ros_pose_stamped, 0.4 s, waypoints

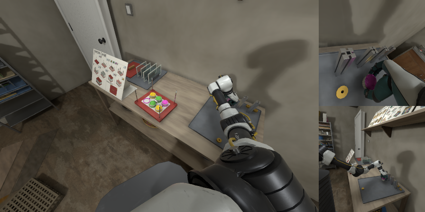R 328 -734 49, 0 0 -100, -54 -84 0, 42, tips 15 18 124, 24 74 125, 6 75 125, -10 40 61, -21 40 56. Base. Camera 76 -42 637, 58 -30 -76, -45 -89 1
pose: {position: {x: 0.3279, y: -0.7339, z: 0.0492}, orientation: {x: 0.960, y: -0.280, z: 0.002, w: 0.000}}
gripper: {position: 0.0421}
thumb: {thumb_x: 0.0153, thumb_y: 0.0176, thumb_z: 0.1245}
index: {index_x: 0.0240, index_y: 0.0743, index_z: 0.1251}
middle: {middle_x: 0.0064, middle_y: 0.0751, middle_z: 0.1251}
ring: {ring_x: -0.0097, ring_y: 0.0401, ring_z: 0.0614}
little: {little_x: -0.0209, little_y: 0.0397, little_z: 0.0557}
base: {forward: 0.0000, left: 0.0000, turn_left: 0.000}

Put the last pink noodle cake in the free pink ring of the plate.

pose: {position: {x: 0.3597, y: -0.7079, z: 0.1100}, orientation: {x: 0.975, y: -0.224, z: 0.002, w: 0.002}}
gripper: {position: 0.0276}
thumb: {thumb_x: 0.0157, thumb_y: 0.0241, thumb_z: 0.1237}
index: {index_x: 0.0237, index_y: 0.0718, index_z: 0.1247}
middle: {middle_x: 0.0063, middle_y: 0.0711, middle_z: 0.1244}
ring: {ring_x: -0.0098, ring_y: 0.0407, ring_z: 0.0598}
little: {little_x: -0.0210, little_y: 0.0405, little_z: 0.0540}
base: {forward: 0.0000, left: 0.0000, turn_left: 0.001}
